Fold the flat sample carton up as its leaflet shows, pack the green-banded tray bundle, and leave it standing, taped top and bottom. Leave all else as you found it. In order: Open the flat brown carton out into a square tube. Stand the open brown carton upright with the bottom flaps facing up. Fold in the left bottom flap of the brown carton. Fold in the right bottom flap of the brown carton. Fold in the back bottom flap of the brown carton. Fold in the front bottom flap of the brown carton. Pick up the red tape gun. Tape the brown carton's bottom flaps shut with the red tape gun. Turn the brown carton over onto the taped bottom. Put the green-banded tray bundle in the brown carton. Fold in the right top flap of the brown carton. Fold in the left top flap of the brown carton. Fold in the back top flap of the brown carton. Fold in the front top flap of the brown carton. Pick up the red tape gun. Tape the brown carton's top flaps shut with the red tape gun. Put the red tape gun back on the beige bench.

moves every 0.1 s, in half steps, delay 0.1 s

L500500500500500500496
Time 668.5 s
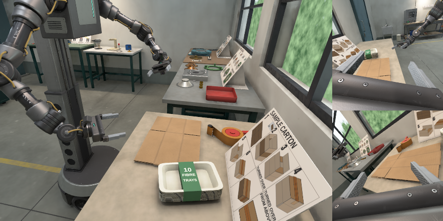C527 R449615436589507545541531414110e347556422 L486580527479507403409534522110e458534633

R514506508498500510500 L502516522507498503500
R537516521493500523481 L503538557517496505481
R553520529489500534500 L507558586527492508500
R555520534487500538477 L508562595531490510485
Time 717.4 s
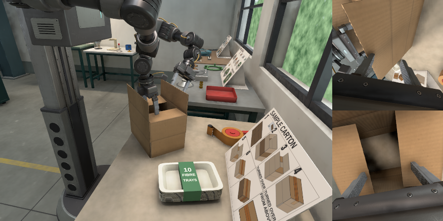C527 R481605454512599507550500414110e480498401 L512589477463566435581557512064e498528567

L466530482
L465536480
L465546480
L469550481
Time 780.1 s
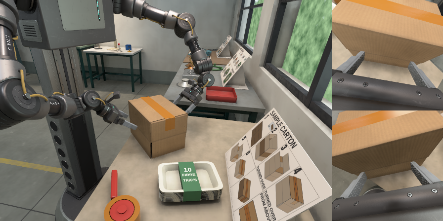C527 R459616443567564537548500412110e403554355 L514615473433564463451500587109e522516526

R517498507500498500500 L483500493
R534496513502496501500 L466498487500498500500
R538496517 L463498485
R530498518 L473498487500498500500
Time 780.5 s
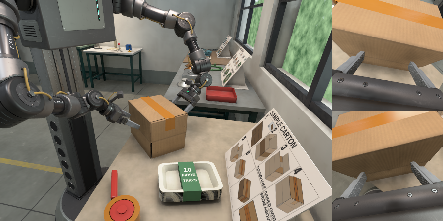C527 R463616445567564539550500413110e407552356 L510615471433564462451500587109e522515527

R519498512 L482500491
R512494507502500501500 L490496494501498503500
R511474504515498499500 L485478494507498516500
R514452503531498497500 L485458494514496529500
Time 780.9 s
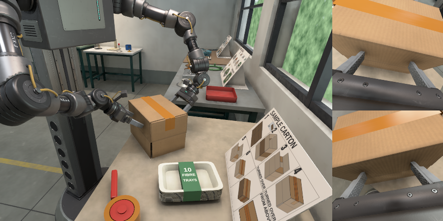C527 R465615446566564540550503414110e409551356 L508614471433564462450497586109e522514527

R516448502542498497500 L486452492518494537500
R517456500544500498500 L487460490519492540500
R514462501544502498500 L487466490518492541500
R516464502543504500500 L486472492518490541500
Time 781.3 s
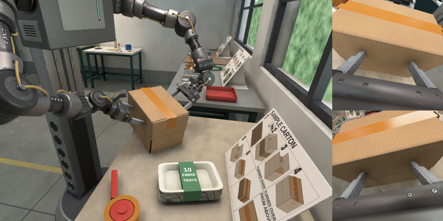C527 R466607445565550557551526418110e405547349 L508606471421551466449474582109e522515523

R516468502543504500500e486502492 L485476494518488541500
R517472500543506500500e486506497 L486480492517486539500
R516478502542508501500 L486486492517486539500
R516484502542510501500 L486490492517484539500
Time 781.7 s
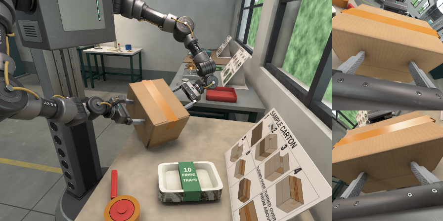C527 R467602445566534567549549427110e401547348 L508602471413534464451452573109e519522521

R516486502542510503500 L485492494518482537500
R514488501539512504500 L483494493518482537500
R516490502539514504500 L486496492518482537500
R516496502536514506500 L486500492517480534500
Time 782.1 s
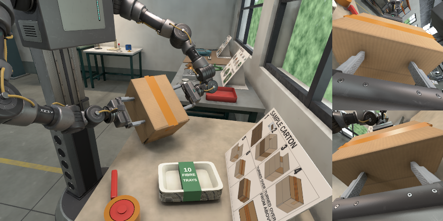C527 R468601444570517570543568440110e395552350 L508600471412518457457432560109e516531520

R516502502536516506500 L486504492517478534500
R516504502535518505500 L486508492515476534500e474544505
R516508504534520507500 L488510493515476534500
R516508502533522509500 L488510493516476532500
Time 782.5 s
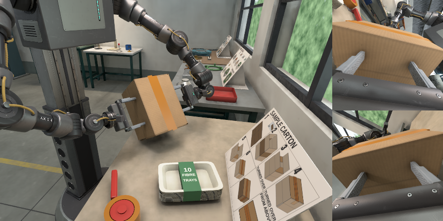C527 R469602443576503565535582455110e390560356 L507601471417505444465418545109e511539522

R514508501531522510500 L488512493516476532500
R513508501530522512500 L488510493516474530500
R513508501530522512500 L490510494516474530500
R513510501529522513500 L490510494517474528500
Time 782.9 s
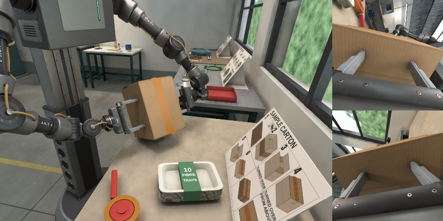C527 R470604442583495555525592470110e384567364 L507604471428497430475408530109e508544527

R511510500527524515500 L490510492517472528500
R511510500527524515500 L490510492517472528500e481524533
R511510500526524516500 L490510492518472526500e478528528
R511510500525524518500 L492510493520472525500e472530532
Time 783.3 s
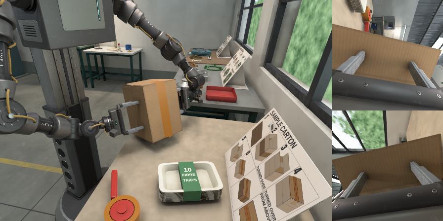C527 R471606441591494542513598486110e378572371 L507606471444496418487402514109e505548534

R510508502521520517500 L492508493517474522500e468532537
R509506504518518515500 L492506493516478519500e464534531
R509504504514516514500 L490506494513482516500e463536524
R509502505509510510500 L490504494506490511500e472528513
